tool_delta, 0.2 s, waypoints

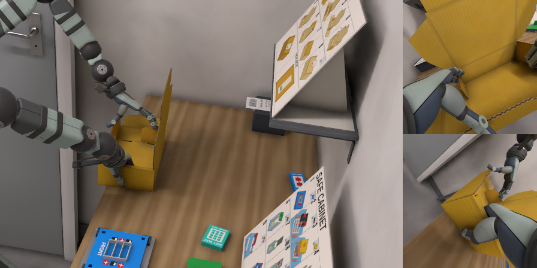R -119 1008 1275, 25 97 -5, 11 3 99, 6, tips 12 31 103, 17 49 104, 3 50 103, -11 50 102. L -115 969 1479, 4 88 -47, -100 4 -1, 81, tips 15 30 90, 18 -108 91, 4 -109 92, -12 -105 93. Base. Camera 1812, 6 54 84, 99 -10 0

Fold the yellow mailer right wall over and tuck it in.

R503501510501501500494t504510497i500497499m500498500r500498499 L497500507502500500499t498498501i500501501m499500500r501501501 B500500500
